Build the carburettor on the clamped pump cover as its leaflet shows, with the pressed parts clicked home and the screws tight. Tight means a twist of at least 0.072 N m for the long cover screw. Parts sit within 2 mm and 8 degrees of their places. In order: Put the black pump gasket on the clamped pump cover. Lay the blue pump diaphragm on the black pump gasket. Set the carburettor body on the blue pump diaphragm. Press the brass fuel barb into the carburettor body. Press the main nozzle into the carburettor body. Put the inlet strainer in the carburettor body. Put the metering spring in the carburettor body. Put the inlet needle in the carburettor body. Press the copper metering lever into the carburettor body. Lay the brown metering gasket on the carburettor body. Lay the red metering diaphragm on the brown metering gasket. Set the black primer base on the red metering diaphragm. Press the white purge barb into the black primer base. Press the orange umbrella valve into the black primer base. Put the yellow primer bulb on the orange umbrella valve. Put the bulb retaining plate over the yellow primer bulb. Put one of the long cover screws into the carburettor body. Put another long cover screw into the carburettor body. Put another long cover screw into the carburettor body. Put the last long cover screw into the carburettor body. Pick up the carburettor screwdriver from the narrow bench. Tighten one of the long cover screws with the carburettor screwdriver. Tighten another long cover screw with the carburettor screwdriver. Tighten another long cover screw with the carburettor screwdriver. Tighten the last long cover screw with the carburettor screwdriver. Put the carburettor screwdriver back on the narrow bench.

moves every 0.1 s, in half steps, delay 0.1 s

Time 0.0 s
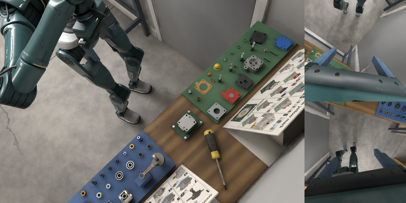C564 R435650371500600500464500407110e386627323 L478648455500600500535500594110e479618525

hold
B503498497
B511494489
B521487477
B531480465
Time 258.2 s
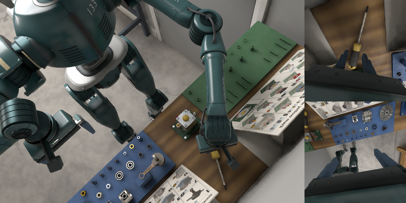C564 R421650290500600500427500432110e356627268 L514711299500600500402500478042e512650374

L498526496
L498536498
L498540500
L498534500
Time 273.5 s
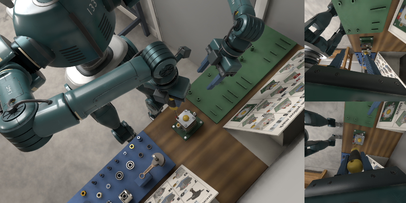C564 R485665324500600500588500452033e418606290 L509684350445581479536500407060e529650435

R500506500500526500500
hold
hold
R500500500
R498494500500492500500
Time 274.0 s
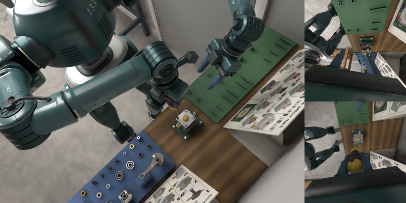C564 R484665324500600500576500435033e418604291 L509684350445581479536500407060e529650435

R498494500502454500500
R500496498502412500500
R502500498500392500500 L500500500
R504500498500388500500
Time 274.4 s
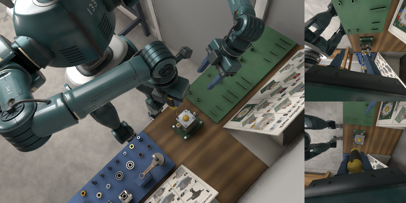C564 R484665324500600500596500472033e418607289 L509684350445581479536500407060e529650435

R504500500500388500500
R502500500500386500500
R502500500500386498500
R502498500500388500500
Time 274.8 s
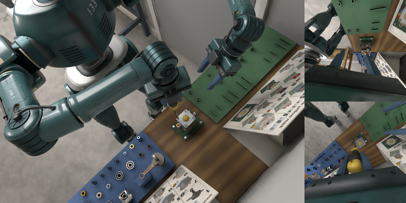C564 R485665324500600500586500551033e419611288 L509684350445581479536500407060e529650435

R502500500500388500500
R502500502500386500500
R500500502500386500500e504510500
R500500502500386500500
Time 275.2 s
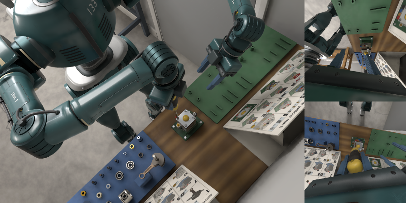C564 R486665324500600500522500598033e420614288 L509685350445581479536500407060e529650435

R500500504500388500500
R500500504500388500500
R499500504500388500500
R498500502500386500500
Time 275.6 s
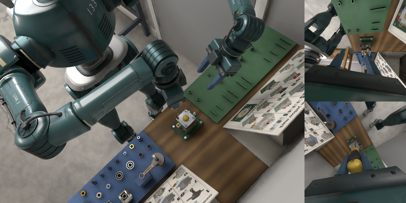C564 R486665324500600500453500588033e420616288 L509685350445581479536500407060e529650435

R500498502500386500500
R500500502500388502500
R498500502500388502500
R498500502500386500500
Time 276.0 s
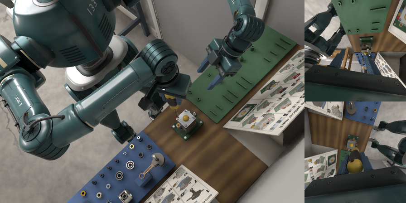C564 R485665325500600500403500526033e421619287 L509684350445581479536500407060e529650435

R498500500500386500500
R498500498500386500500
R498500498500388500500
R498500498500394500500
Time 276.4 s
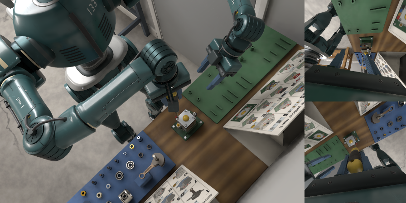C564 R485665325500600500416500447033e421621287 L509685350445581479536500407060e529650435

R498504500500432500500
R500510500500482500500
R500508502500542500500
R502506502500586500500
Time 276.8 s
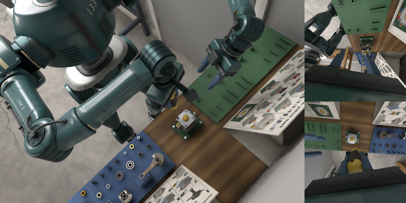C564 R484665325500600499450500413033e421622287 L509684350445581479536500407060e529650435

R502506502500608500500
R502504500500614500500e496484500
R502504500500616500500
R502506500500616500500
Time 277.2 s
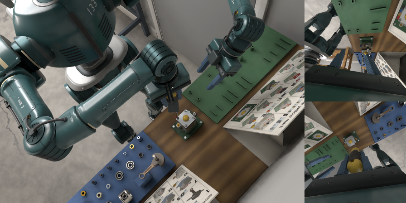C564 R485665325500600499406499465033e421620287 L509685350445581479536500407060e529650435

R502506500500614500500
R502504498500614500500
R502504498500614500500
R501504496500614500500
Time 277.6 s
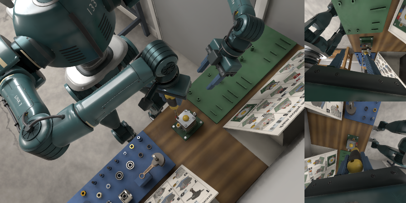C564 R485665325500600500411500545033e421618287 L509685350445581479536500407060e529650435

R501504496500614500500
R501504496500616500500
R500504498500614500500
R500504498498614500500
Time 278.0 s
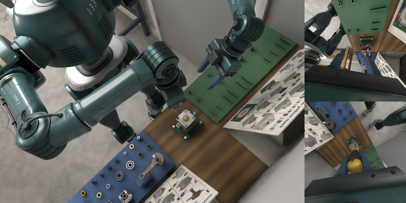C564 R486665324499600501472499596033e420616288 L509684350445581479536500407060e529650435

R500504498498614500500
R500504498500614500500
R498504498500614500500
R498504500500616500500
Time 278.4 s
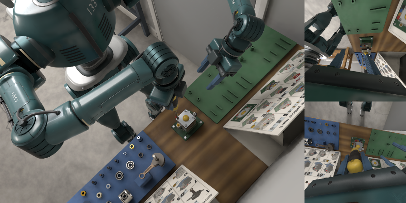C564 R485665324500600501559500581033e419613288 L509684350445581479536500407060e529650435

R498504500500616500500
R500504500500614500500
R500504500500614500500
R500504502500614500500
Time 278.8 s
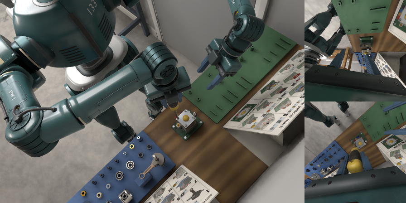C564 R485665324500600500599500512033e419609289 L509684350445581479536500407060e529650435

R500504502500614500500
R498502502500608498500e495472509
R500502502500570498500
hold
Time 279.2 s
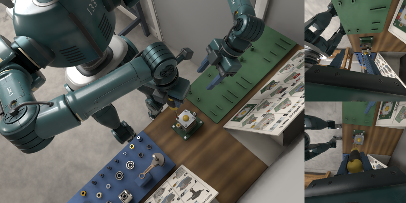C564 R484665324500600500584500446033e418606290 L509684350445581479536500407060e529650435

R502502500
hold
hold
R500498500500500500500
R500494500500492500500
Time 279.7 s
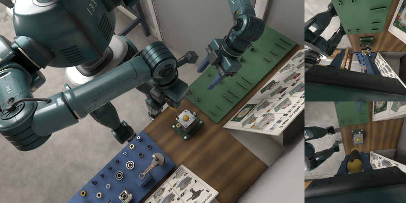C564 R484665324500600500577500436033e418605290 L509684350445581479536500407060e529650435

R500492500500454500500
R502496498500414500500
R502500498500392500500
R502500498500388500500
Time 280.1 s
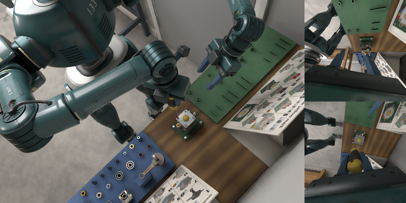C564 R485665324500600500596500472033e418606290 L509684350445581479536500407060e529650435

R502500500500388500500
R502500500500386500500
R502500500500386500500
R502500500500388500500
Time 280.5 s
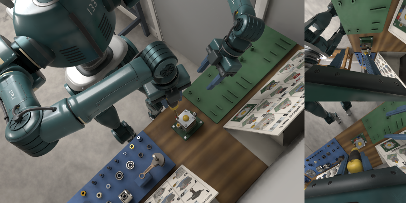C564 R485665324500600500580500560033e419611288 L509684350445581479536500407060e529650435

R502500502500388500500
R502500502500386500500
R502500504500386500500
R502500504500388500500
